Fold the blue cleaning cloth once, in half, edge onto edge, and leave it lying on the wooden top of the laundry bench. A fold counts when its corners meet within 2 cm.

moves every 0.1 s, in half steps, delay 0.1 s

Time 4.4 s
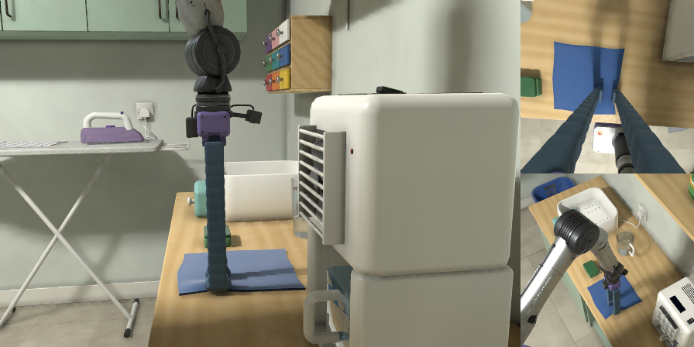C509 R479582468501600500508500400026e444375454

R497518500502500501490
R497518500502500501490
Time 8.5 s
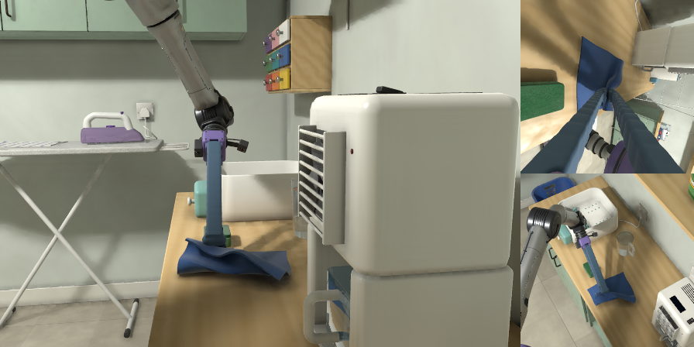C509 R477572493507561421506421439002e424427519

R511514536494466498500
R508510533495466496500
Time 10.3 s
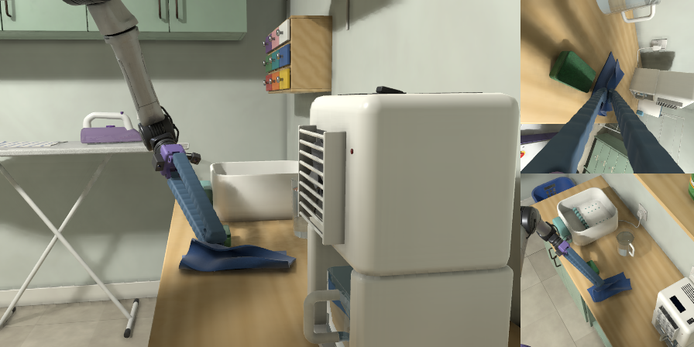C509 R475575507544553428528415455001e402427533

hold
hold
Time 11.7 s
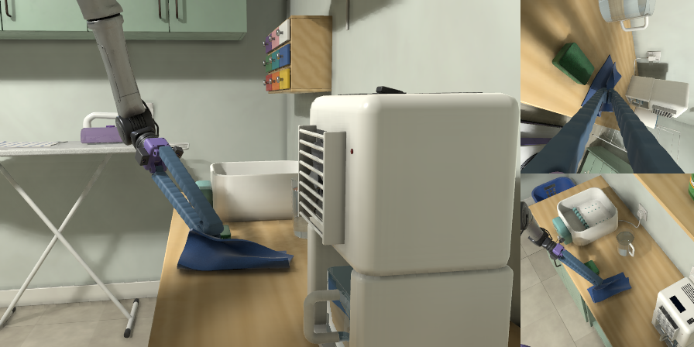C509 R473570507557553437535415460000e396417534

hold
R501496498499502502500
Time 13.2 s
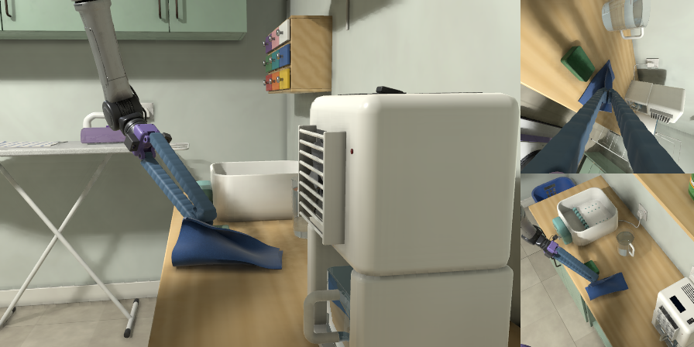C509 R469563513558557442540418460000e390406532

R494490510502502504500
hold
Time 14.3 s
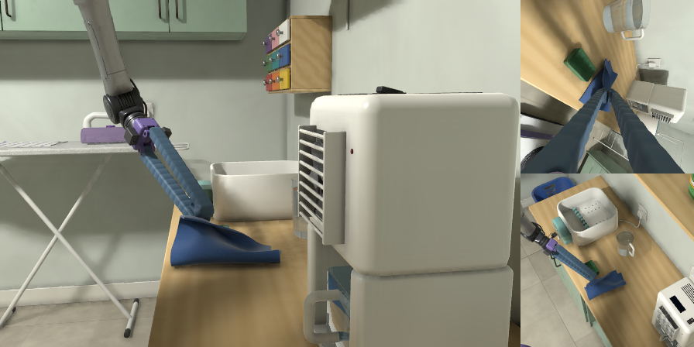C509 R468562515557559442541419458000e389403531

R507548485494510495500
R507544485495512496500
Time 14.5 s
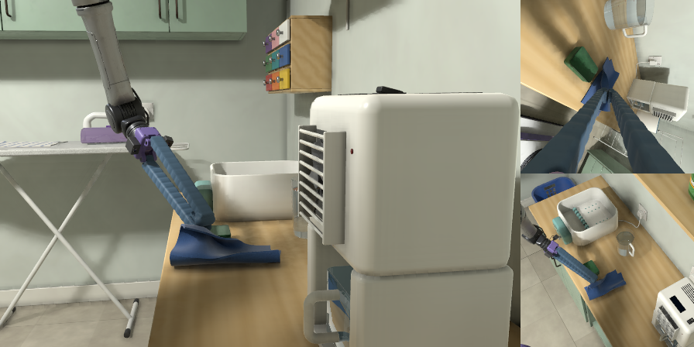C509 R468568513556556439538417458000e390409533

R506538487495510496500
R504528490497508497500
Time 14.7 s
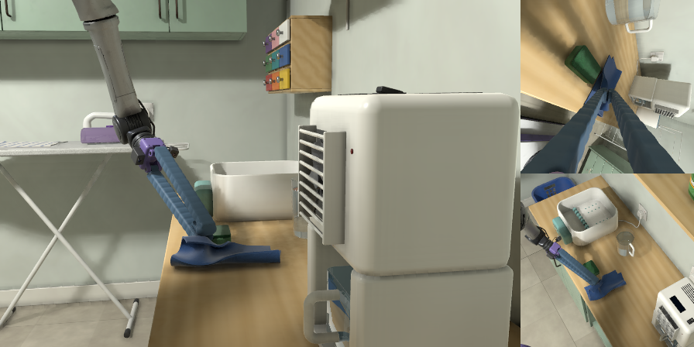C509 R469573511553554435535416458000e393417535

R501514496500504497500
hold
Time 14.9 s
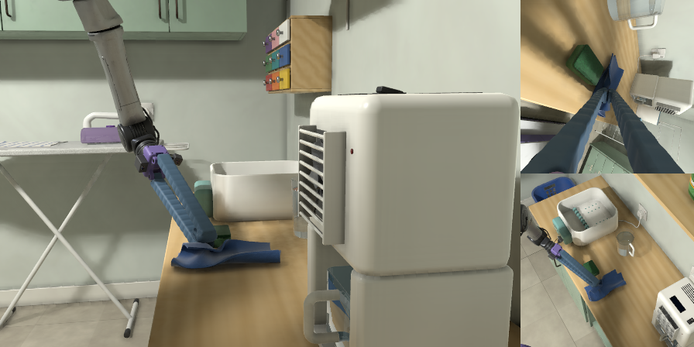C509 R469576511552553433533415459000e394423536

hold
hold
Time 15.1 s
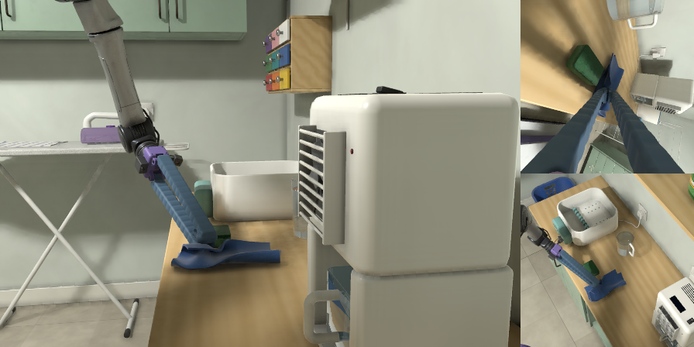C509 R469576511552553433532415458000e395424537

hold
hold
hold
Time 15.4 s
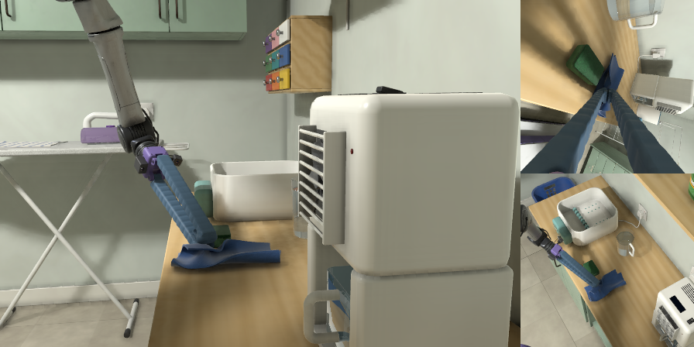C509 R469576511552553433532415458000e394424537

R511490491500514500500
R520482480502530501500
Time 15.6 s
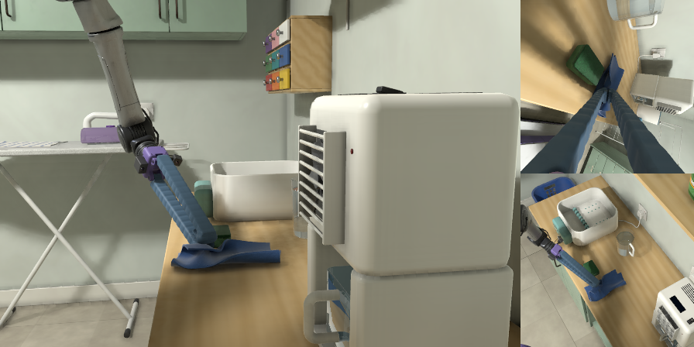C509 R469576511552553433532415458000e394424537

R527482475502536501500
R522482477502534501500
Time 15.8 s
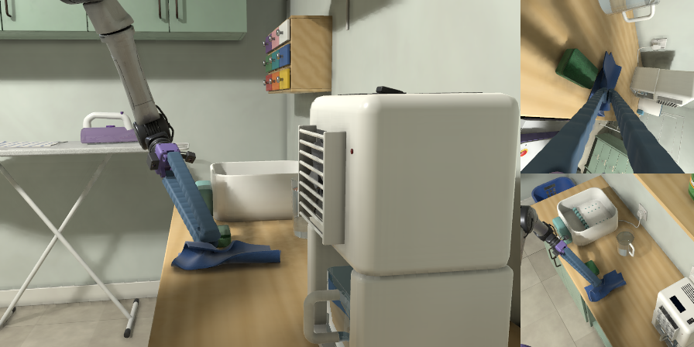C509 R472574508542554427526416453000e400426535

R521482479500534500500
R524480476500534500500
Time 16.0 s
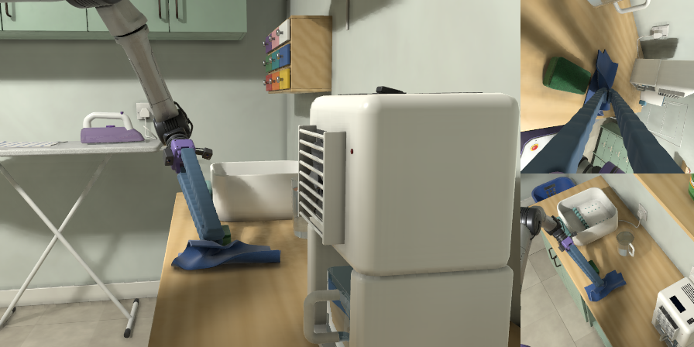C509 R475572506531554422520416450000e407429532

R524482476500532500500
R521482479500530500500
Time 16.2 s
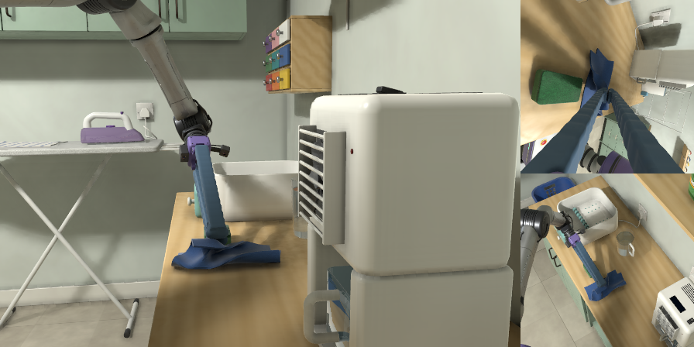C509 R478570503520555419514416447000e414432528

R512490486500518500500
R504494493
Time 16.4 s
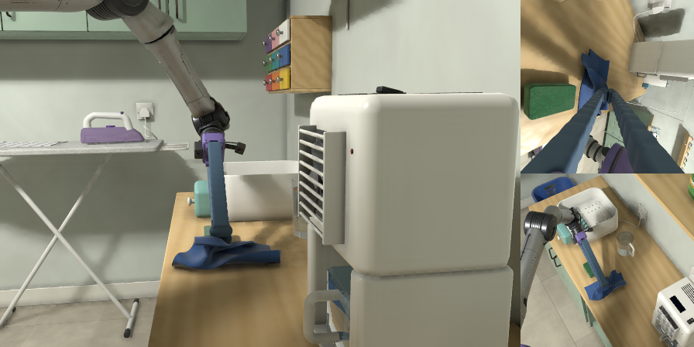C509 R480569501511555417508417445000e420436525

hold
hold
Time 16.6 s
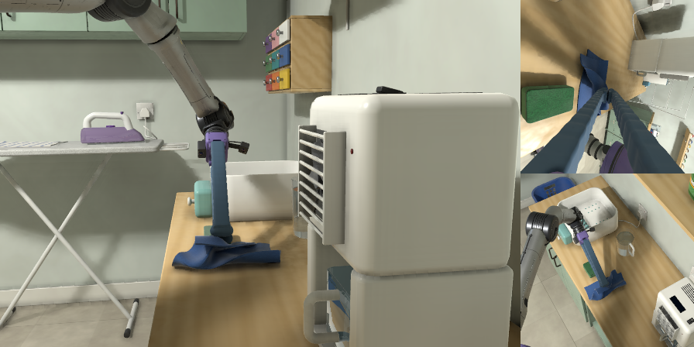C509 R479569501511555417508416446000e422437524

hold
R500496500498500499500
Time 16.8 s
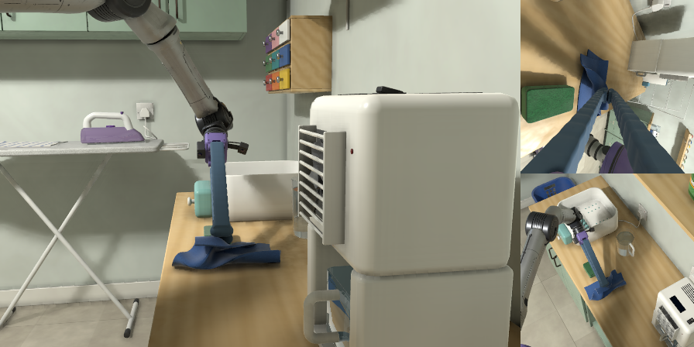C509 R480569500511555417508416446000e421437524

hold
hold
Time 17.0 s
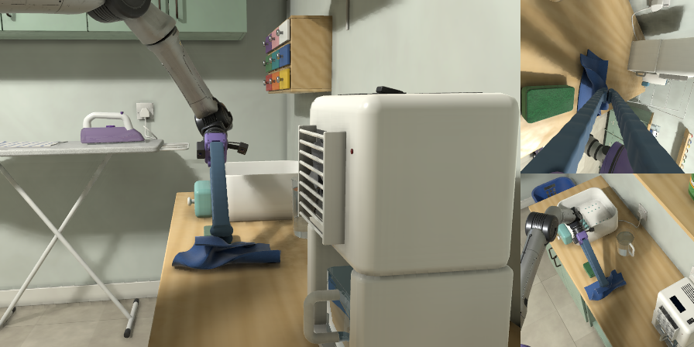C509 R480569501511554417507416446000e421438524

hold
R500496497
hold
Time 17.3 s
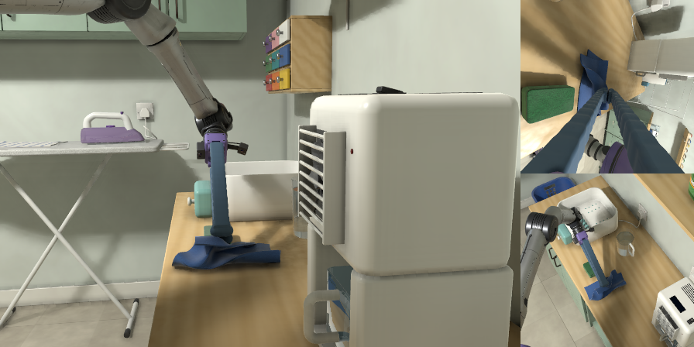C509 R480569501511554417507416446000e421438524

hold
R481496516500488500500
R461500533500478500500
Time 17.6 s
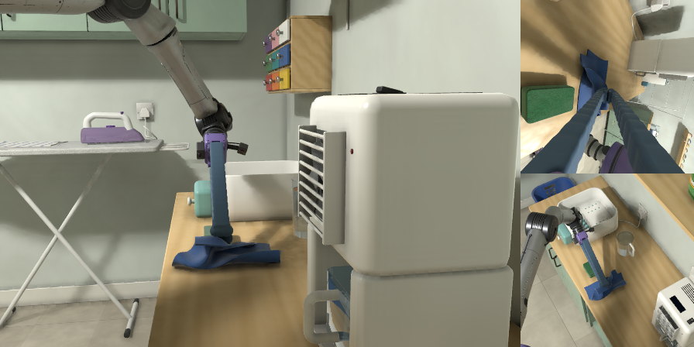C509 R480569501511554417507416446000e421438524

R453508539498474499500
R464520532498476499500
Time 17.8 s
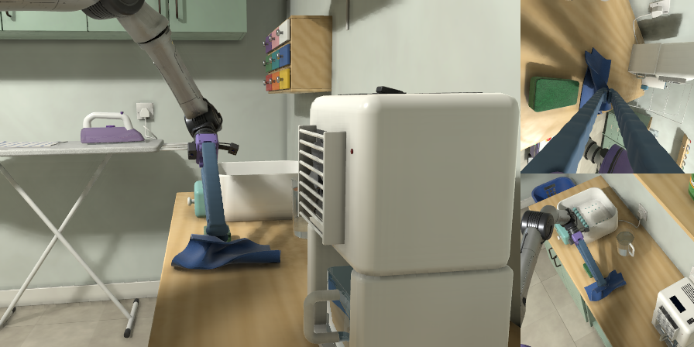C509 R475569504518554418512416447000e415435528

R477526520500484500500
R487526509500490500500
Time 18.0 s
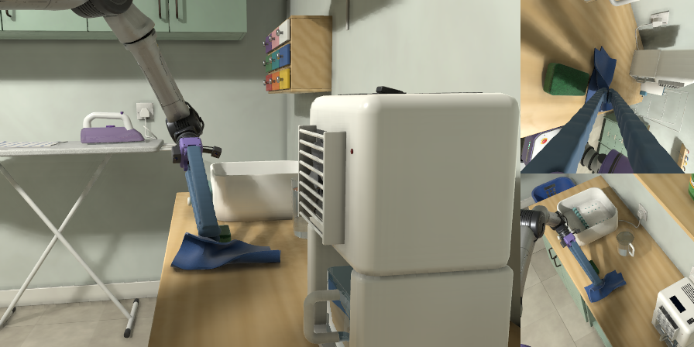C509 R471572508527553419516415450000e408434532

R497518500
R497502500502500501500
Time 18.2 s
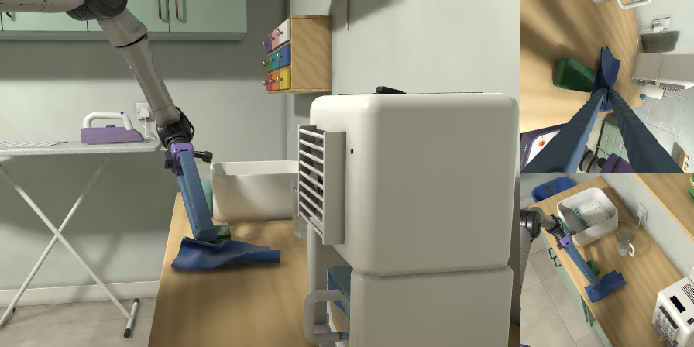C509 R470575509530552420518415451000e406436534

R500496500
hold
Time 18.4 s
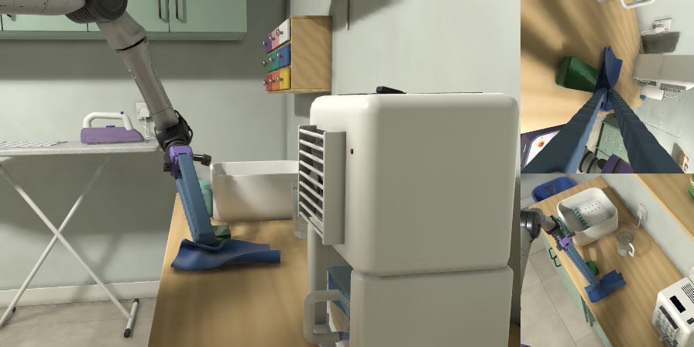C509 R469576510530552420518415451000e405436534

hold
hold
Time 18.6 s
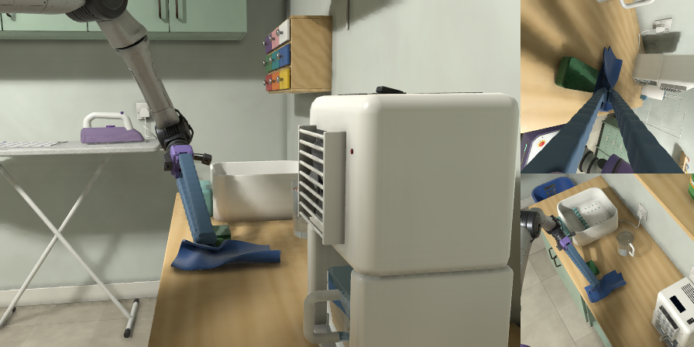C509 R470576510530553420518415451000e406436534

hold
hold
R500490500500500500536
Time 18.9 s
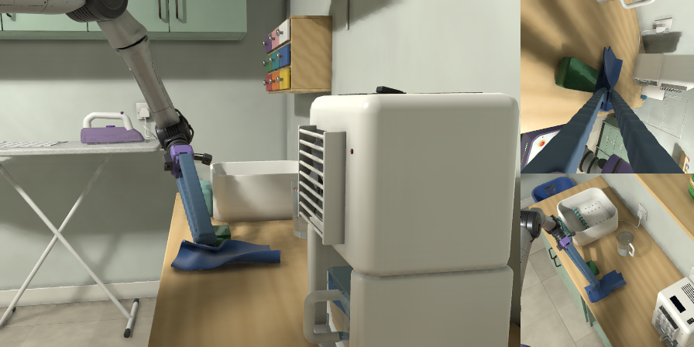C509 R470576510530553421519415451000e406436534

R499486502
R498482506
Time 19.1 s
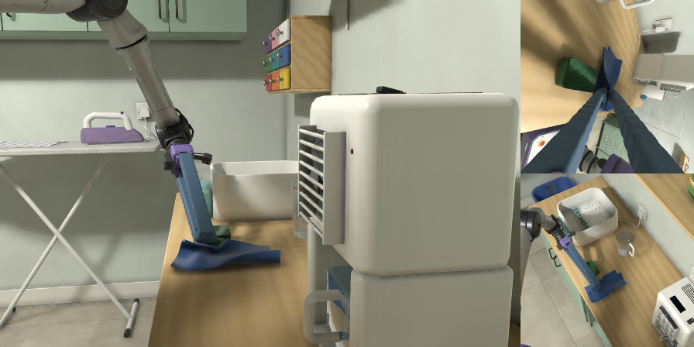C509 R470575510530553420518415451011e406436534

R495480512
R490476523502500501500
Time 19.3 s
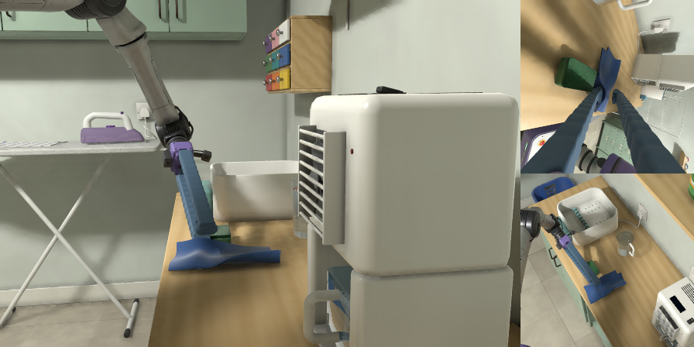C509 R469573511530553421519415450036e405435534

R487464534504500501500
R489448538510504504500
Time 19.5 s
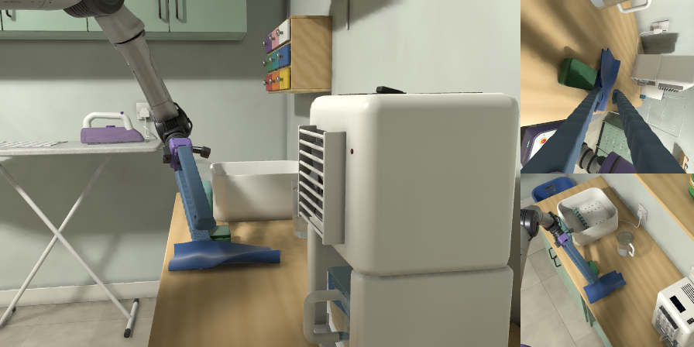C509 R468571514530554421519416450036e404433534

R496438536516508506500
R505428525522512508500
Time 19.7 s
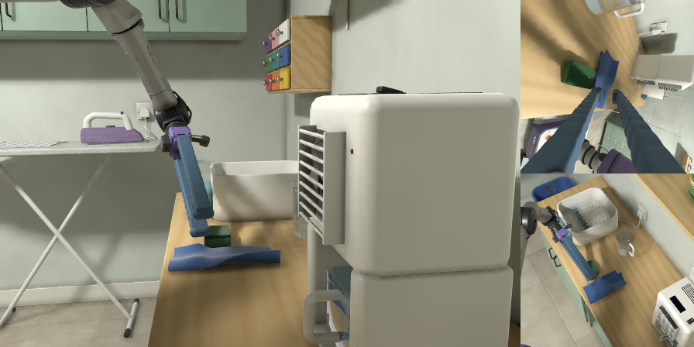C509 R467565519528558423519418446036e403428534

R515420513525514508500
R527424499529516509500
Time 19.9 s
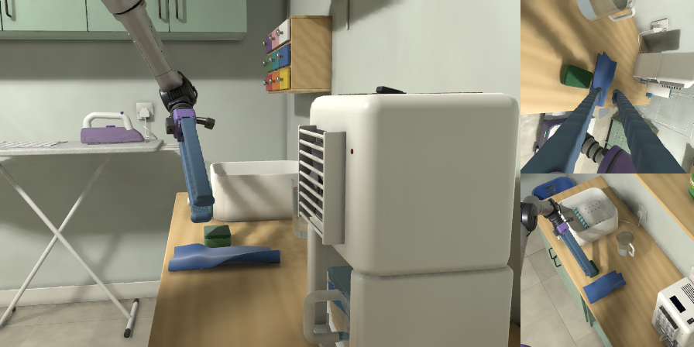C509 R468557521523565427519424438036e404418530

R533438489529514509500
R522462490519508506500
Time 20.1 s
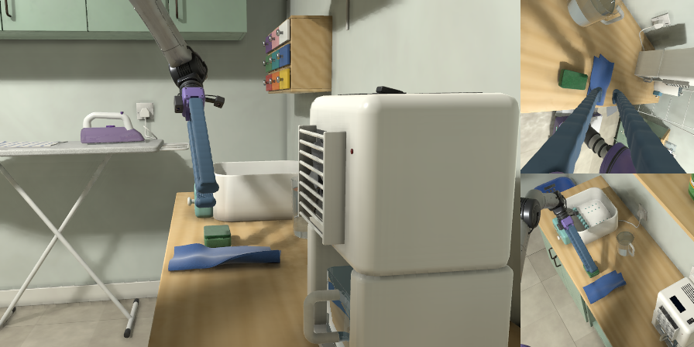C509 R471549520517573434518432429036e407406523

hold
R500498503
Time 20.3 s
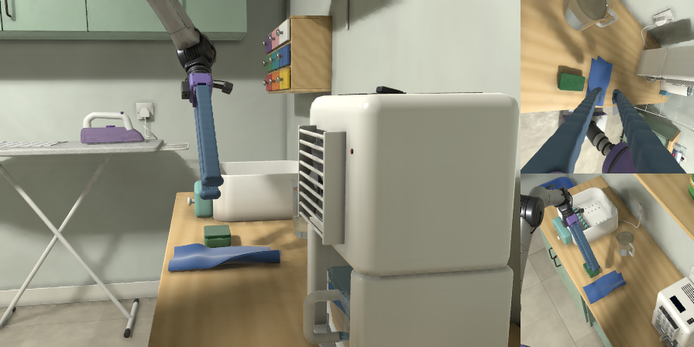C509 R473546519514577438517437425036e410397516

hold
R504496495500502500522
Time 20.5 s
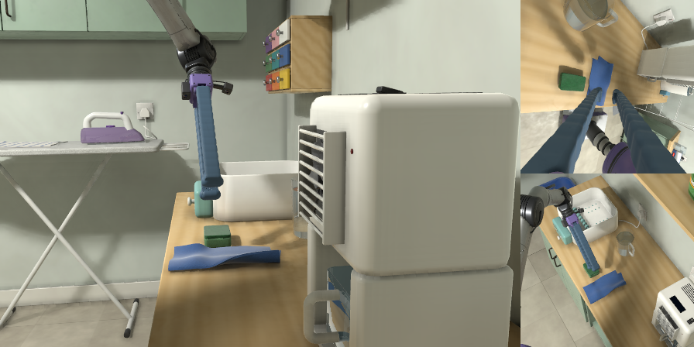C509 R473547520514577438517436425036e410397516

R522498484509502502500
R547500470519504503500
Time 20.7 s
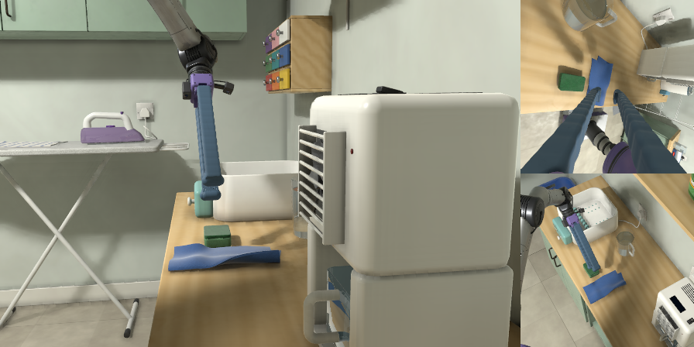C509 R473547519514577438517437424054e411398516

R566502454529506504500
R574510451536506504500
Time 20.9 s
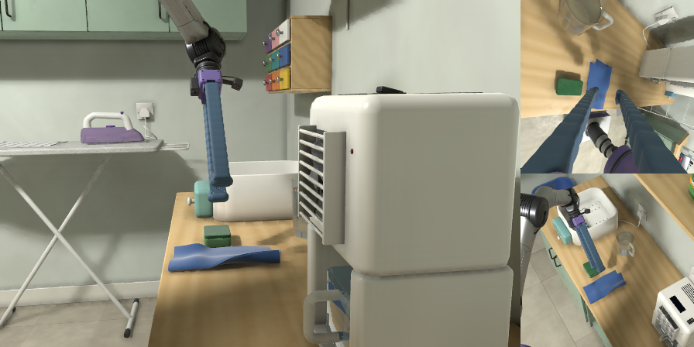C509 R480547515512582444516443419058e414393511

R576518452537506506500
R575526453536508504500
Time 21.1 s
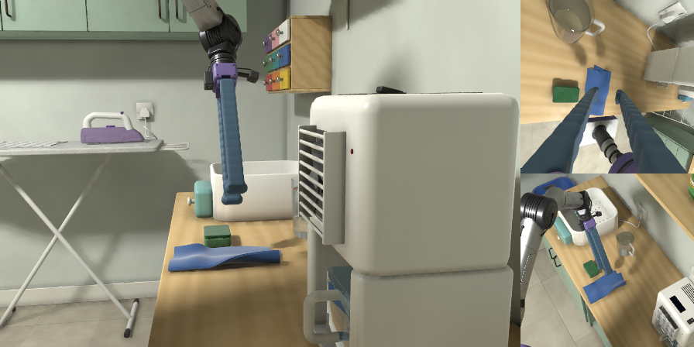C509 R488549510509589455515455412058e420386500

R569538457536508504500
R562550461536506504500
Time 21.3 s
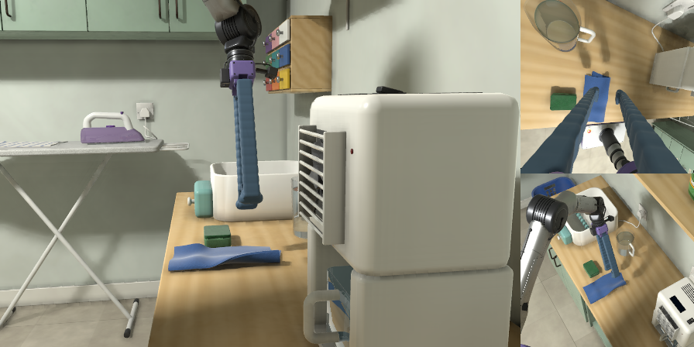C509 R496553505505594467513467407058e427382490

R554560468537506503500
R541570474534506503500
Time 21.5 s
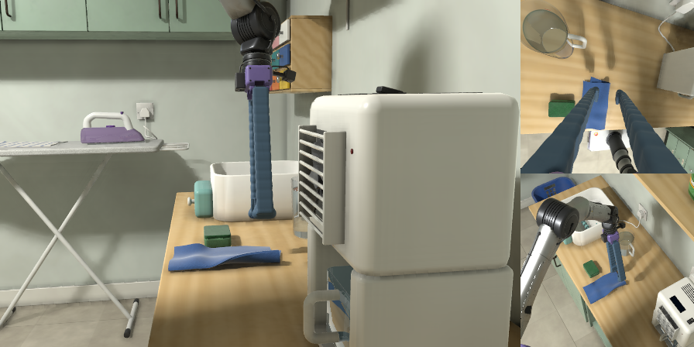C509 R503560500502598480512479403058e434382480

R527564484530506502500
R516556490524504500500
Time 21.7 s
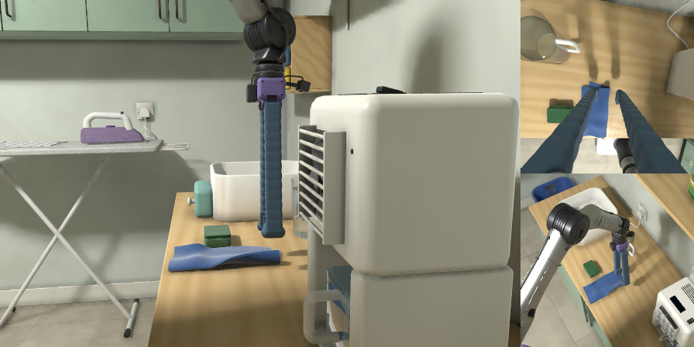C509 R506568498500600491509491401058e441384472

R507548495514502499500
R501544498
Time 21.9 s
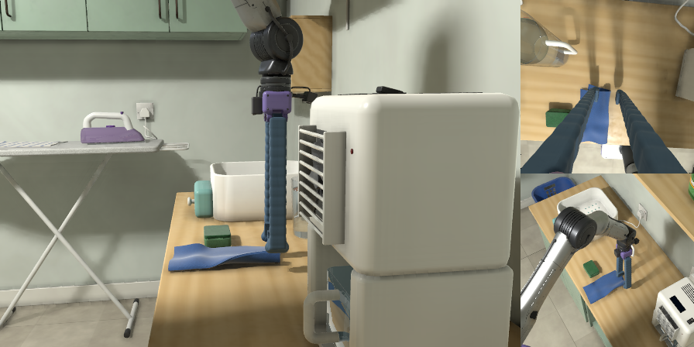C509 R508574497499600499508499400058e446386467

R499526502
R497506500
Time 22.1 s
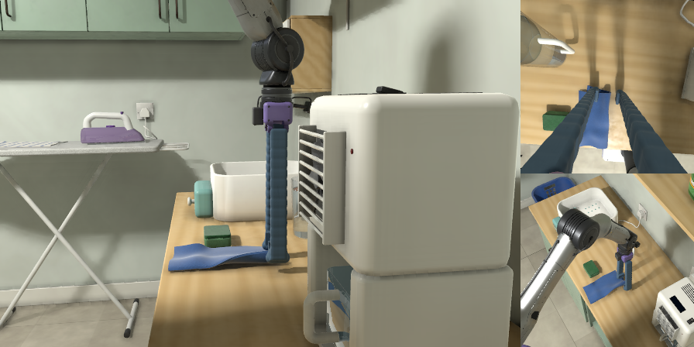C509 R508579497499600500508500400058e448389466

hold
hold
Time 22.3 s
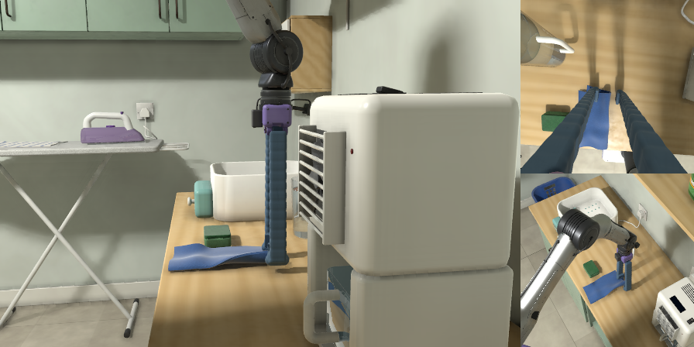C509 R508579497500600500508500400058e448390467

hold
hold
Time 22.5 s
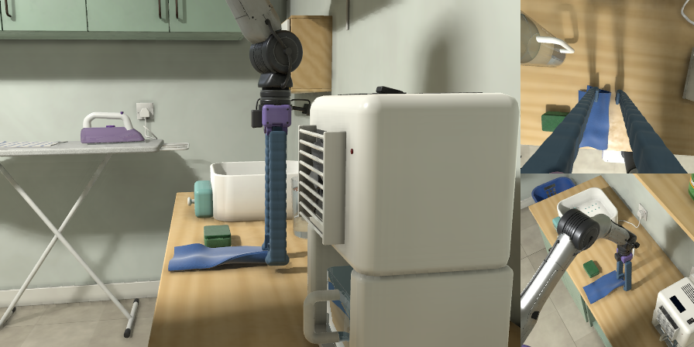C509 R508579497500600500508500400058e448389467

hold
hold
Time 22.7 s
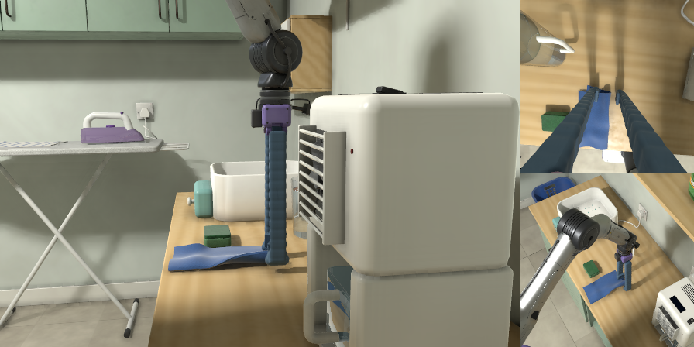C509 R508579497500600500508500400058e448389467

hold
R500496500500500500460
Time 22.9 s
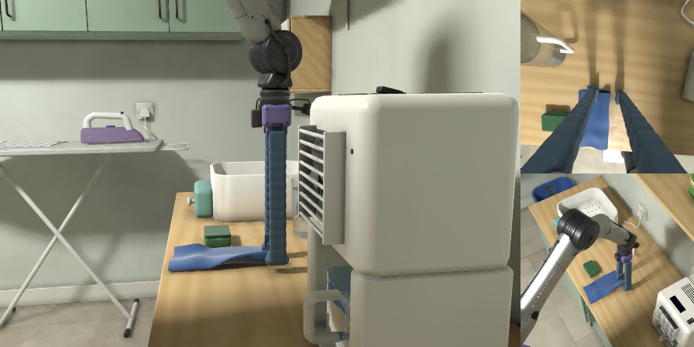C509 R508579497500600500508500400058e448389467

R500496500500500500460
R500496500500500500460
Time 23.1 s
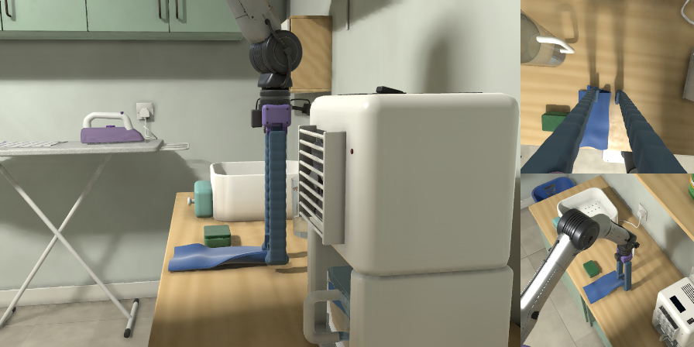C509 R508579497500600500508500400047e448389467

R500496500500500500466
hold
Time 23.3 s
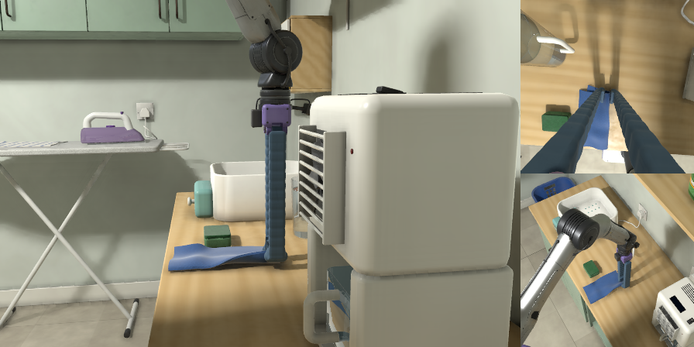C509 R508579497500600500508500400010e448389467

hold
hold
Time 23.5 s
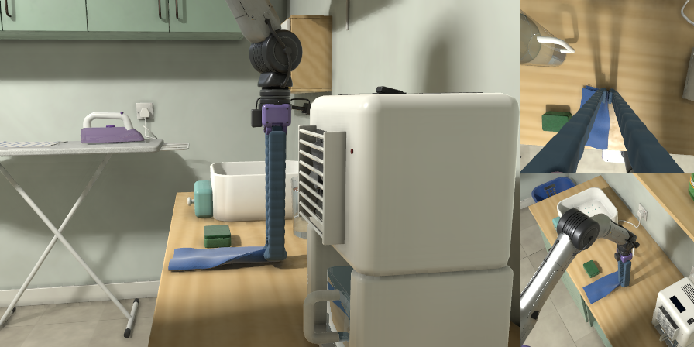C509 R508579497500600500508500400003e448389467

hold
hold
R500480497
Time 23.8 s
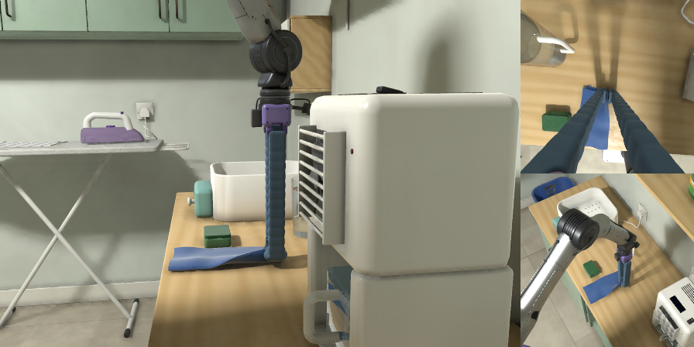C509 R508579497500600500508500400003e448389467

R501462493
R502458486
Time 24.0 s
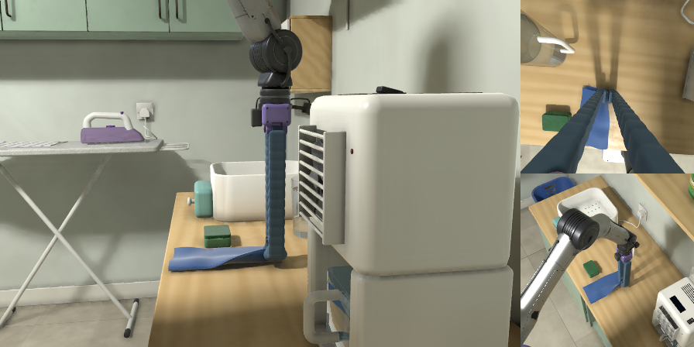C509 R508578497500600500508500400003e448388466

R503470479
R506492471
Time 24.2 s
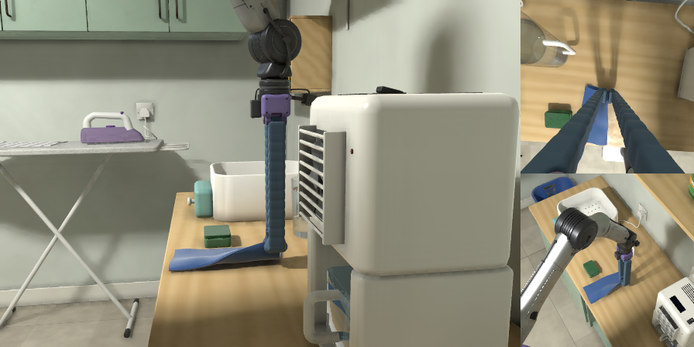C509 R508574496500600500508500400003e446385465

R507514467
R506532468
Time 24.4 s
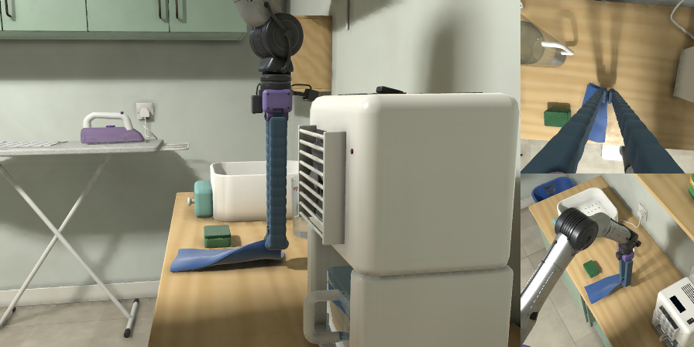C509 R508572493500600500508500400003e446384463

R504534474
R503520484
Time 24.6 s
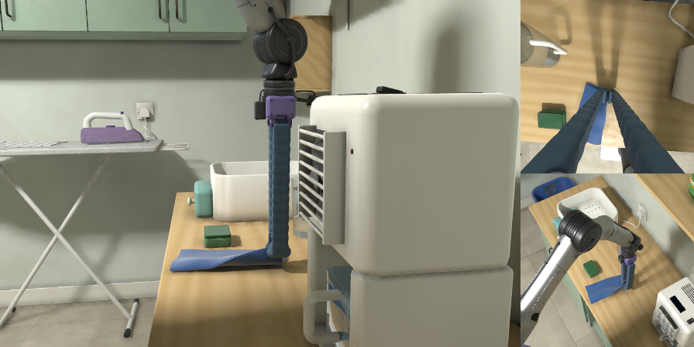C509 R509576489499600500508500400003e449386461

hold
R498496499498500499500
